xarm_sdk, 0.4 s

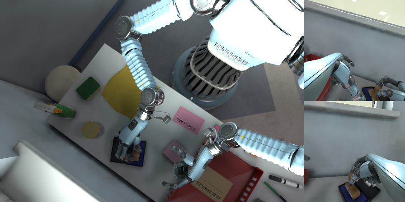R 659 -93 814, 34 54 -77, 93 -32 19, 24, tips 17 69 127, 26 110 127, 7 110 127, -10 64 58, -22 62 51. L 614 42 882, 28 -77 -57, -94 -34 1, 71, tips 16 -25 127, 16 -155 128, 7 -69 82, -9 -63 72, -21 -60 63. Camera 550 -78 1672, -12 -9 -99, -57 82 -1
right.set_servo_cartesian([659.4, -93.5, 814.4, 166.3, -37.9, 79.4])
right.set_gripper_position(192)
right.move_thumb(17.3, 69.1, 126.9)
right.move_index(26.1, 109.8, 127.1)
right.move_middle(7.1, 110.2, 127.3)
right.move_ring(-9.9, 64.2, 57.5)
right.move_little(-21.6, 62.4, 51.1)
left.set_servo_cartesian([614.5, 42.1, 881.5, 179.3, -55.0, -69.5])
left.set_gripper_position(555)
left.move_thumb(16.5, -24.8, 126.7)
left.move_index(16.4, -154.6, 127.9)
left.move_middle(6.9, -69.1, 82.0)
left.move_ring(-9.1, -62.6, 71.9)
left.move_little(-20.7, -60.3, 63.1)

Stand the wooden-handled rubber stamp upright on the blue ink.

right.set_servo_cartesian([659.7, -93.9, 810.2, 166.3, -37.9, 79.4])
right.set_gripper_position(74)
right.move_thumb(17.4, 73.2, 125.9)
right.move_index(25.1, 107.9, 127.1)
right.move_middle(7.1, 108.2, 127.3)
right.move_ring(-10.3, 64.6, 57.2)
right.move_little(-20.8, 62.3, 50.8)
left.set_servo_cartesian([614.4, 42.1, 881.5, 179.3, -55.0, -69.5])
left.move_thumb(16.2, -22.8, 125.8)
left.move_index(16.4, -154.2, 127.7)
left.move_middle(6.9, -69.1, 81.9)
left.move_ring(-9.2, -62.8, 71.5)
left.move_little(-20.2, -60.4, 63.4)
